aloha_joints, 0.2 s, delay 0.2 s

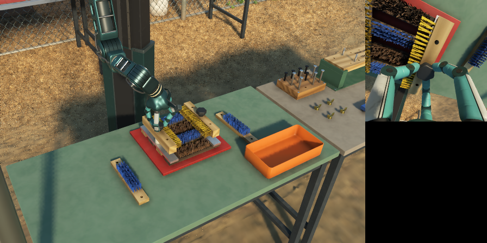R joints -55 10 92 40 -94 103, 236 340 127, 0 0 -100, 73 -68 0, 32, tips 0 -24 151, 20 11 151, -22 13 151. Torso joints 835. Base. Camera 1284 862 1044, -74 -30 -61, -40 92 4
[-0.954, 0.174, 1.602, 0.691, -1.642, 1.796, 0.21, 0.000, -0.024, 0.151, 0.020, 0.011, 0.151, -0.022, 0.013, 0.151, 0.835, 0.000, 0.000, 0.000]

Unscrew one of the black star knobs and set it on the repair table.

[-0.950, 0.219, 1.542, 0.711, -1.778, 1.608, 0.24, 0.000, -0.027, 0.151, 0.021, 0.013, 0.152, -0.024, 0.014, 0.151, 0.834, 0.000, 0.000, 0.000]
